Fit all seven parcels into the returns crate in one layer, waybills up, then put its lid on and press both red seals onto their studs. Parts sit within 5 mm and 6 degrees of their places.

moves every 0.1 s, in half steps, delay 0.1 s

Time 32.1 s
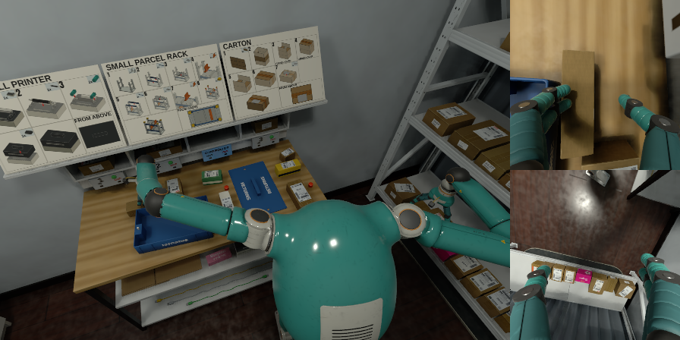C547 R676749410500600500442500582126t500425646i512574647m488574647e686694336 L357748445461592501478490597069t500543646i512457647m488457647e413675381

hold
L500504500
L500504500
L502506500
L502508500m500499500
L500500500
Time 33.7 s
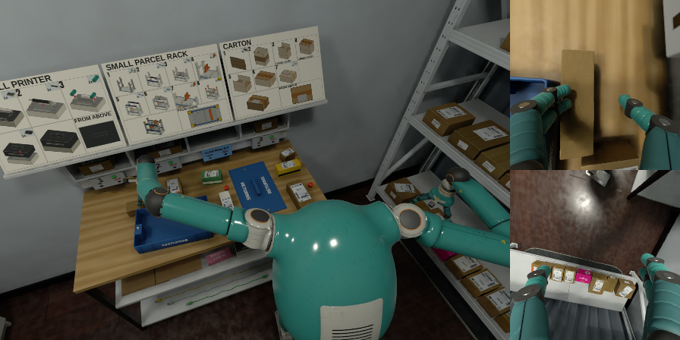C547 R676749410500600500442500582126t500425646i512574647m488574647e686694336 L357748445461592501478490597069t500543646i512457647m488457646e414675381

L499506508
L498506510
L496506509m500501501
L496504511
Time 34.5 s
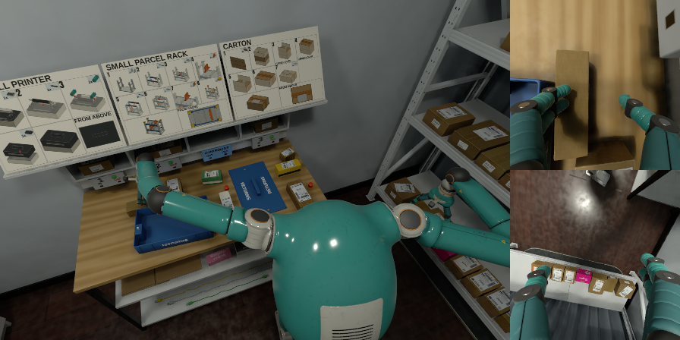C547 R676749410500600500442500582126t500425646i512574647m488574647e686694336 L356748448462592500478491597071t500543646i512457647m488453647e414676385

L496506511
L496504511m500507500
L498506512m500507500
L498506512
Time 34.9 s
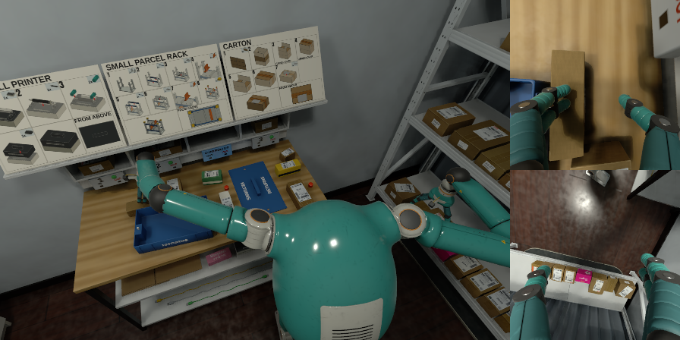C547 R676749410500600500442500582126t500425646i512574647m488574647e686694336 L356748449462592500478491597070t500543646i512457647m488456647e415677387

L498504510
L498504510
L496504509m500503500
L496504509m500502500
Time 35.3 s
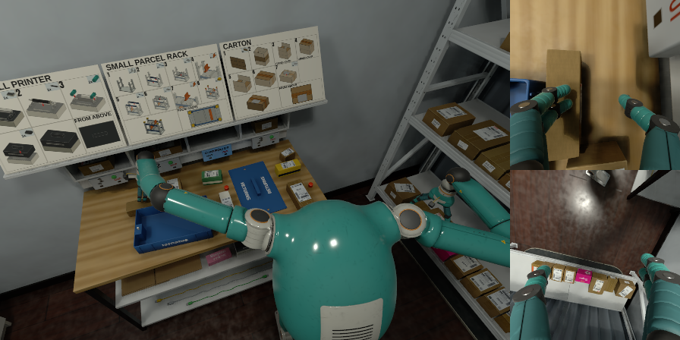C547 R676749410500600500442500582126t500425646i512574647m488574647e686694336 L355748451462592500478491597068t500543646i512457647m488459647e415678389

L499506508
Lm500501500
Lm500501500
hold
Lm500500501
hold
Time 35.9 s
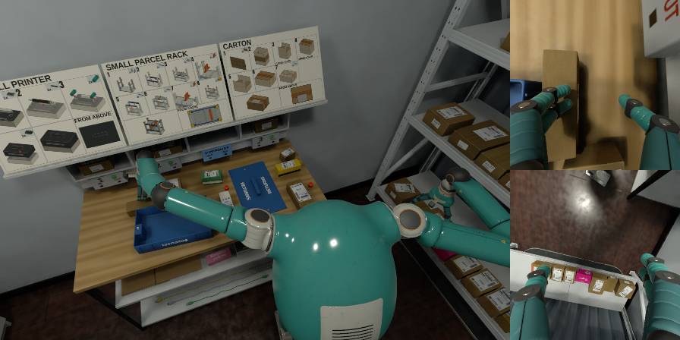C547 R676749410500600500442500582126t500425646i512574647m488574647e686694336 L355748452462592500478491597069t500543646i512457647m488459647e415679390

L500504502m500500501
L500500500504502501500m500499501
L503494496506502503500m500499500
L504486491507502503500m500499500
L507480483510502502500
L511476474512500500500
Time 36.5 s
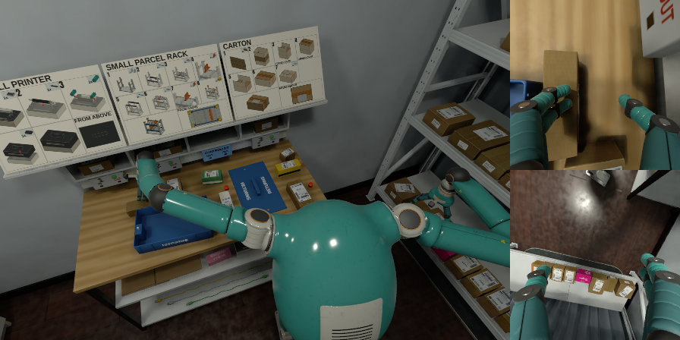C547 R676749410500600500442500582126t500425646i512574647m488574647e686694336 L355747452460592503480488597069t500543646i512457647m488458647e414677386

L514478466512500500500
L517482463513498498500
L518488461513496496500
L518494461514492492500
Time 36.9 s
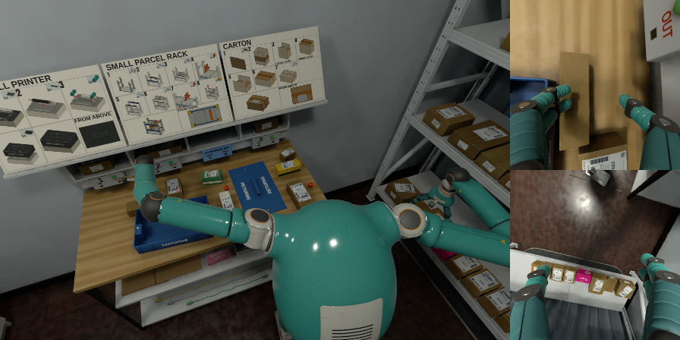C547 R676749410500600500442500582126t500425646i512574647m488574647e686694336 L358742445460591511479479596069t500543646i512457647m488458647e413671373

L519498461514490490500
L519504461514490490500
L519510461514490492500
L517520464514490492500
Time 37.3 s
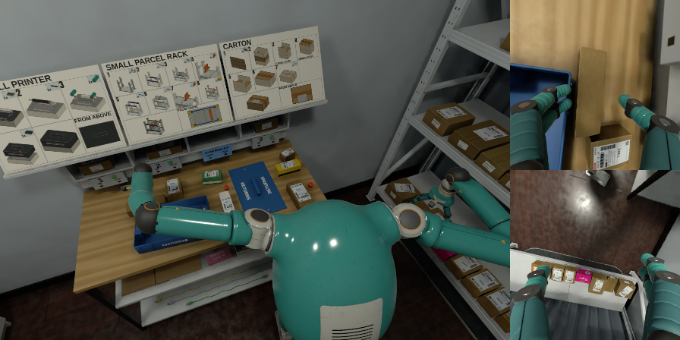C547 R676749410500600500442500582126t500425646i512574647m488574647e686694336 L362742437464591518472470591069t500543646i512457647m488458647e413668361

L516528468512490492500
L513534474509490494500
L510534478509492496500
L507534485
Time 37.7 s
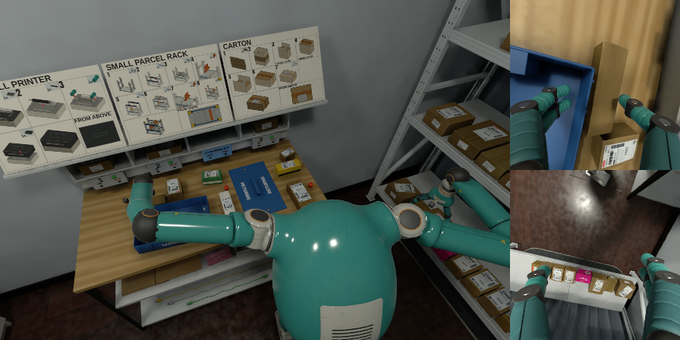C547 R676749410500600500442500582126t500425646i512574647m488574647e686694336 L365747430467591524463464586069t500543646i512457647m488458647e415665354

L503530493
L503524496
L500516498
L500508500
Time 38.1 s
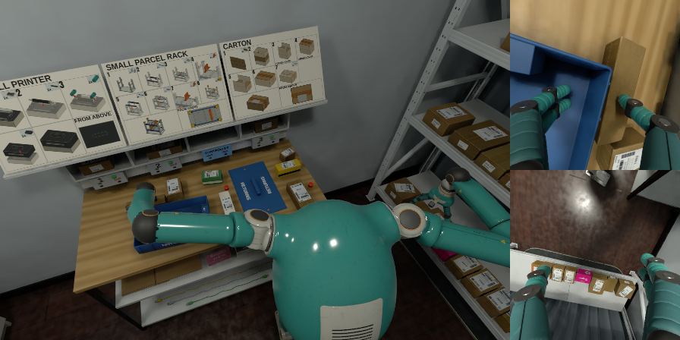C547 R676749410500600500442500582126t500425646i512574647m488574647e686694336 L366753428467591525462463584069t500543646i512457647m488458647e415665353

hold
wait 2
L500500498
hold
L500502500
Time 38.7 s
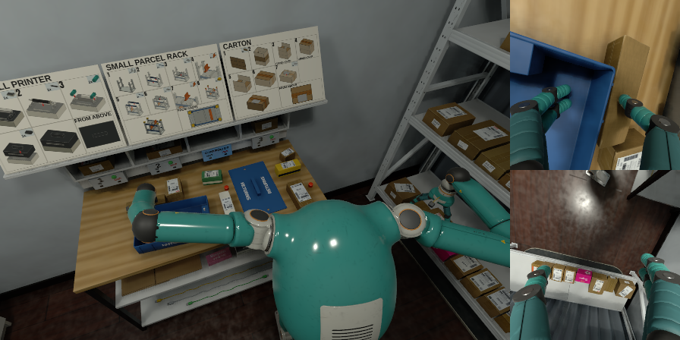C547 R676749410500600500442500582126t500425646i512574647m488574647e686694336 L366754428467591526462463584069t500543646i512457647m488458647e415665354

L500504502
L500506502
L500506500
L500506500
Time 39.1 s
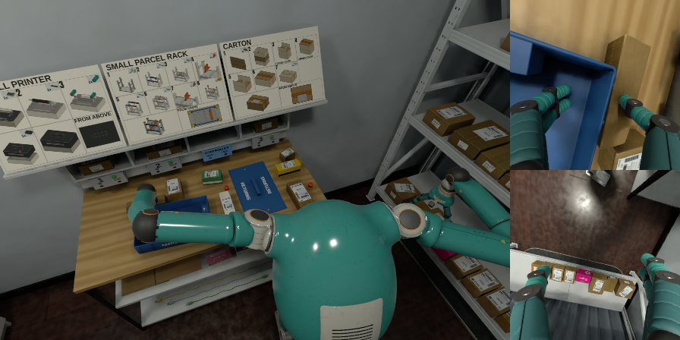C547 R676749410500600500442500582126t500425646i512574647m488574647e686694336 L366755428467591526462463584069t500544646i512457647m488458647e415666354

L500506500
L500508500
L500500500
hold
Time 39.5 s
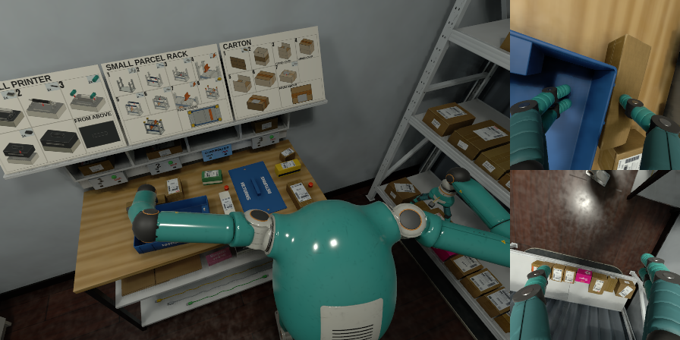C547 R676749410500600500442500582126t500425646i512574647m488574647e686694336 L366755428467591526462462584070t500544646i512457647m488458647e415666354

hold
hold
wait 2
L500502500
L500506500t500500499
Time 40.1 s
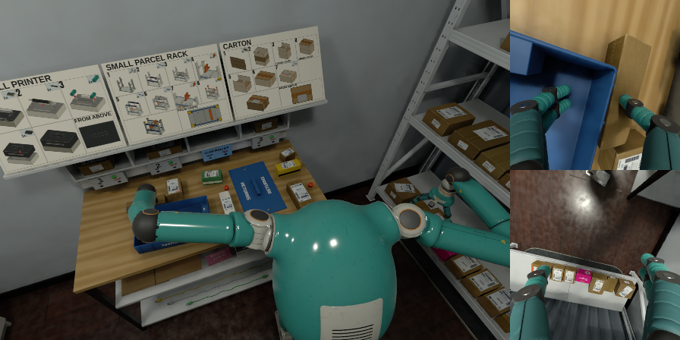C547 R676749410500600500442500582126t500425646i512574647m488574647e686694336 L366755428467591526462462584070t500544646i512457647m488458647e415666354

L500506502
L499506504
L499504506
L499504508
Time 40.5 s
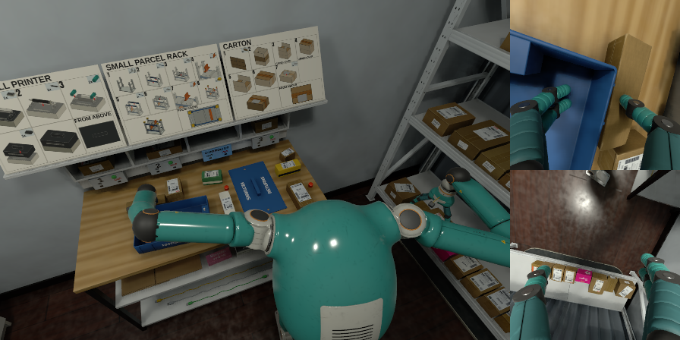C547 R676749410500600500442500582126t500425646i512574647m488574647e686694336 L366756428467591526462462584070t500544645i512457647m488458647e415666355

L496506509t500500501
L496506511
L496506511
L498506510
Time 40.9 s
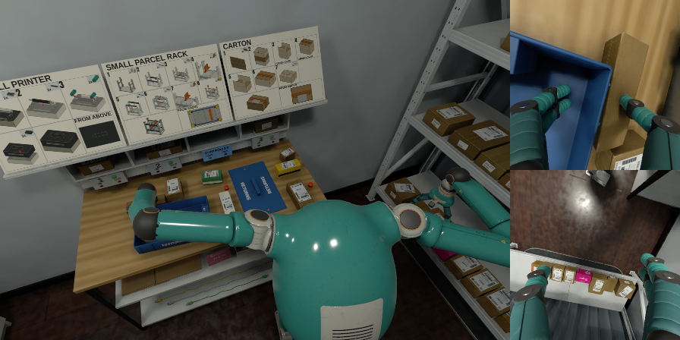C547 R676749410500600500442500582126t500425646i512574647m488574647e686694336 L366756430467591526462462584070t500544645i512457647m488458647e414666356

L498506510
L498506512
L496506511t500499501
L496506511
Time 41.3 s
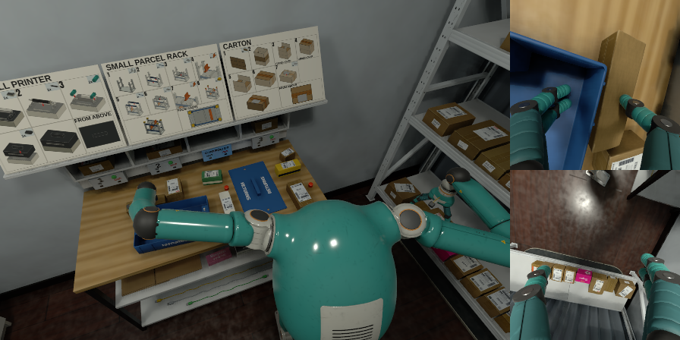C547 R676749410500600500442500582126t500425646i512574647m488574647e686694336 L365755431467591526462462584070t500544645i512457647m488458647e414667357

L498506512
L498506512t500500501
L498506510
L499508508
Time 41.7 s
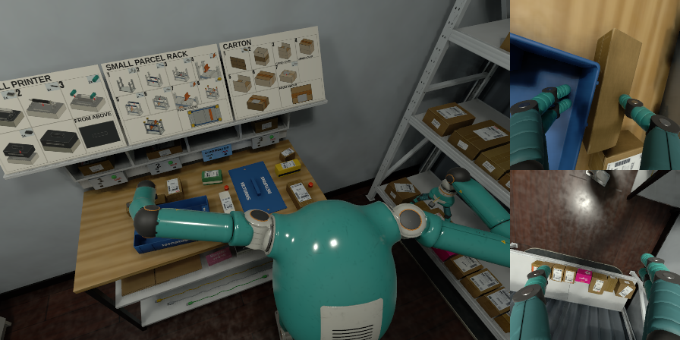C547 R676749410500600500442500582126t500425646i512574647m488574647e686694336 L365755433467591526462461584069t500544646i512457647m488458647e414667359

L499508508
L499506506
L499506506
L499508504
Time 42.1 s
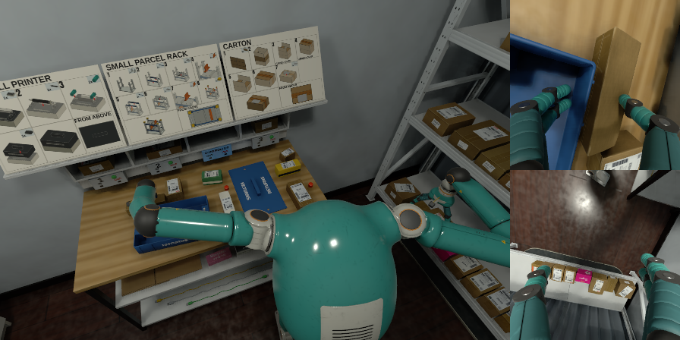C547 R676749410500600500442500582126t500425646i512574647m488574647e686694336 L364755434467591526462461584069t500543646i512457647m488458647e413668360

Lt500501500
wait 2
L500502500t500509500i500492500m500492500
L500496500t500520499i500484500m500483500
L500488500t500522499i500482500m500481500
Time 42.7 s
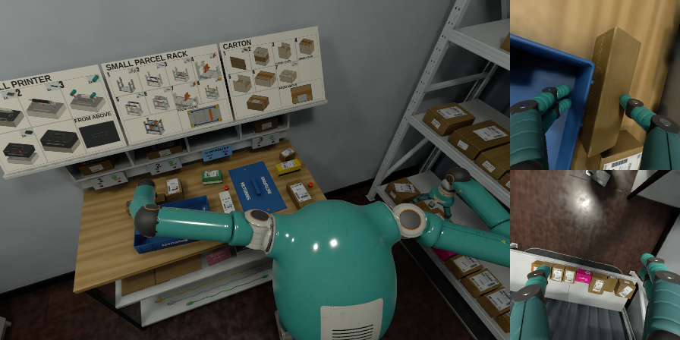C547 R676749410500600500442500582126t500425646i512574647m488574647e686694336 L364755434467591526462462584073t500546646i512456647m488456647e413668360

L500478498t500514499
L500472500496502499500t500504500m500494499
L500468502492504501500t500499500
L497468504487504502500
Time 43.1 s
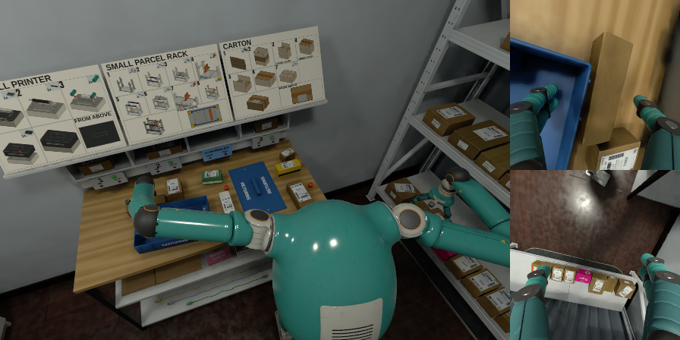C547 R676749410500600500442500582126t500425646i512574647m488574647e686694336 L364751434468591525462463585110t500566645i512438647m488438647e414667359

L495468505487506504500t500499500
L497470506485508503500
L497472507485508503500
L495478513487508504500
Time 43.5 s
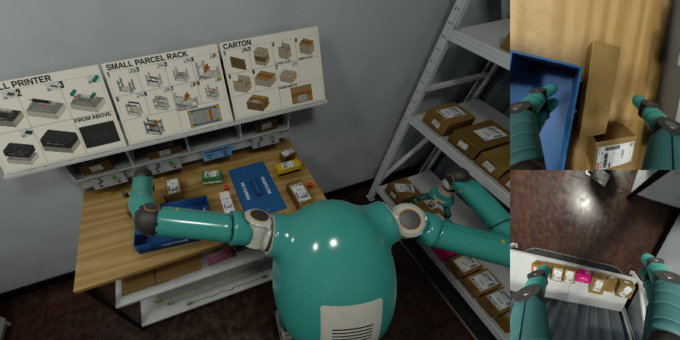C547 R676749410500600500442500582126t500425646i512574647m488574647e686694336 L364744435467593518467471590109t500564645i512438647m488437646e414667360

L492486521489508506500
L491496525489508506500
L491502529490510508500
L490506531492510509500
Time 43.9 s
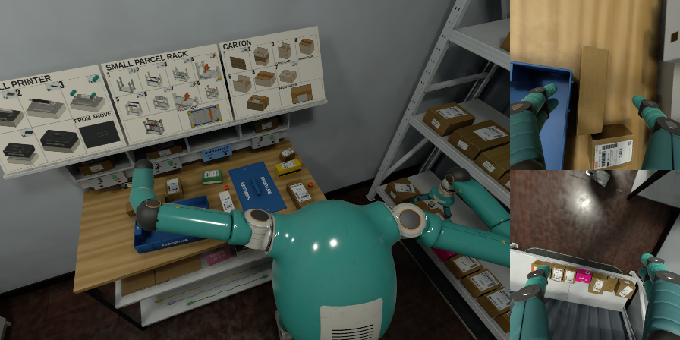C547 R676749410500600500442500582126t500425646i512574647m488574647e686694336 L362741439464593511473478594109t500564645i512438647m488437646e413669366

L489506528493510507500
L491510529491508502500
L493516527490504500500
L494520519490502500500
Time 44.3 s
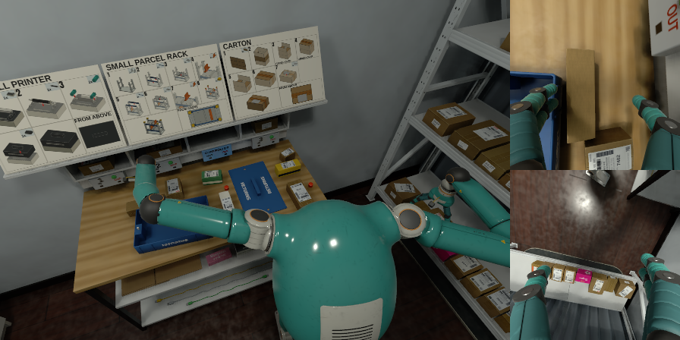C547 R676749410500600500442500582126t500425646i512574647m488574647e686694336 L360742445461592508481483597109t500564645i512438647m488437646e413672374

L496518511490500498500
L497514506490498498500
L499510504492496499500
hold
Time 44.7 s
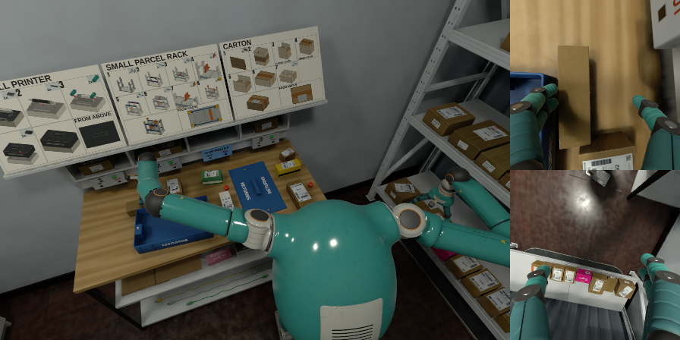C547 R676749410500600500442500582126t500425646i512574647m488574647e686694336 L359746448462593501481491598109t500564645i512438647m488437646e413676382

L500502500498500500500
hold
L500500500
hold
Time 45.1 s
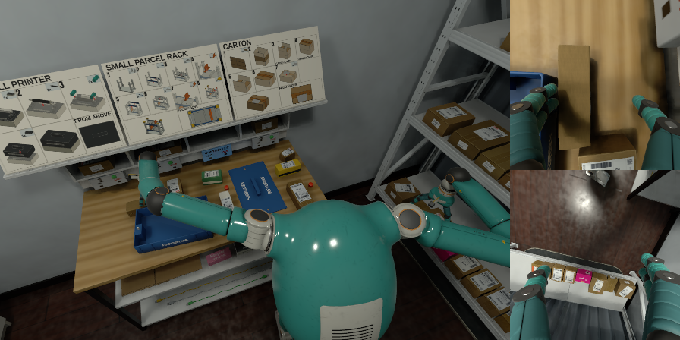C547 R676749410500600500442500582126t500425646i512574647m488574647e686694336 L359747448463593499480493598109t500564645i512438647m488437646e414677383

hold
L502502500498498500500
L502506500496498499500
L504508501496498499500
L504508499494498499500
L505508497494498499500
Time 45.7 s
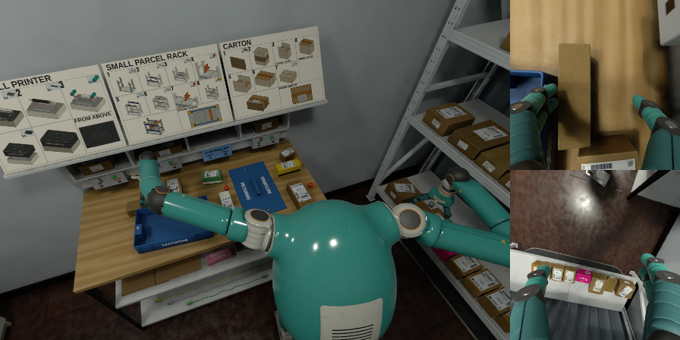C547 R676749410500600500442500582126t500425646i512574647m488574647e686694336 L360748448463593497479495598109t500564645i512438647m488437646e414677385

L502510498494498499500
L502510498
L502510500498498502500
L500510500498500502500
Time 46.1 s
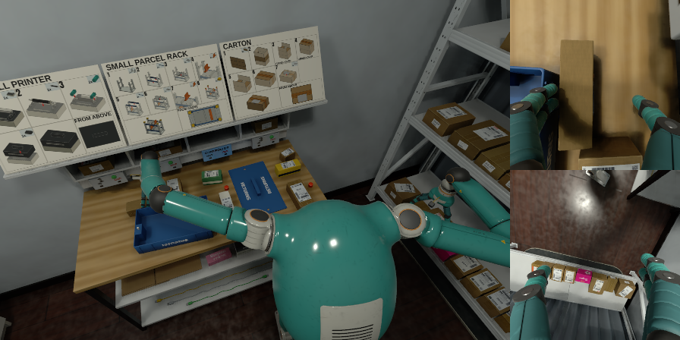C547 R676749410500600500442500582126t500425646i512574647m488574647e686694336 L360750448464593492478499597109t500564645i512438647m488437646e414679387

L500510500498500500500
L500510500
L500512500
L498514500
